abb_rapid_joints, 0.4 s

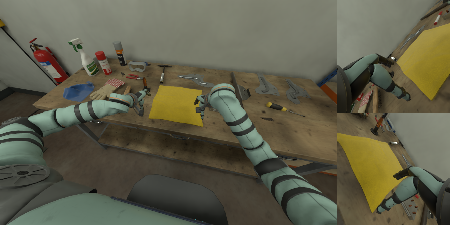R joints 42 18 -29 106 60 -112 63, 488 -44 262, 1 -1 -100, 93 37 1, 81, tips 13 -11 103, 17 86 105, 4 89 105. L joints 34 67 -44 123 37 -65 83, 489 246 255, 34 -6 -94, -93 13 -35, 81, tips 13 10 103, 18 -87 105, 3 -89 105. Torso joints 325. Base. Head 12 48. Camera 83 30 703, 62 13 -77, 21 -98 0
T_ROB_R: MoveAbsJ [42.1,18.2,-28.8,105.9,60.3,-112.0,63.1], vmax, fine, tool0;
T_ROB_R: g_MoveTo 80.6;
T_ROB_R: Set_thumb [13.2,-10.6,103.3];
T_ROB_R: Set_index [17.4,86.1,105.2];
T_ROB_R: Set_middle [3.6,89.5,105.1];
T_ROB_L: MoveAbsJ [34.2,66.8,-44.1,122.8,36.6,-65.3,82.7], vmax, fine, tool0;
T_ROB_L: g_MoveTo 80.6;
T_ROB_L: Set_thumb [12.6,10.1,103.3];
T_ROB_L: Set_index [17.7,-87.1,104.9];
T_ROB_L: Set_middle [3.2,-89.3,105.1];
Set_torso [324.6];
Set_base [0.0,0.0,0.0];
Set_head [12.1,48.1];

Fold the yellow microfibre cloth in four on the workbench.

T_ROB_R: MoveAbsJ [42.2,17.9,-29.1,106.4,60.2,-112.9,63.9], vmax, fine, tool0;
T_ROB_R: Set_thumb [13.3,-10.5,103.3];
T_ROB_R: Set_index [17.6,89.0,104.1];
T_ROB_R: Set_middle [3.6,89.7,105.1];
T_ROB_L: MoveAbsJ [33.5,67.6,-43.7,123.4,36.3,-64.7,83.0], vmax, fine, tool0;
T_ROB_L: Set_thumb [12.6,10.2,103.2];
T_ROB_L: Set_index [17.9,-89.0,104.2];
T_ROB_L: Set_middle [3.2,-89.5,105.1];
Set_base [-1.5,1.8,0.0];
Set_head [12.2,48.0];
